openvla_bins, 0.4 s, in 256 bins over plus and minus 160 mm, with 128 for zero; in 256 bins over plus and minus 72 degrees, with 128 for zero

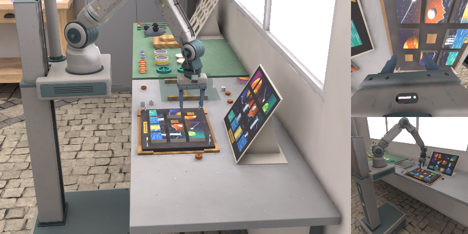R 63 -52 1907, -1 89 46, -99 6 -15, 70. Base. Camera 822, 0 -91 -41

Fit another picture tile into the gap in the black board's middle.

203 110 166 119 124 123 163 128 128 128
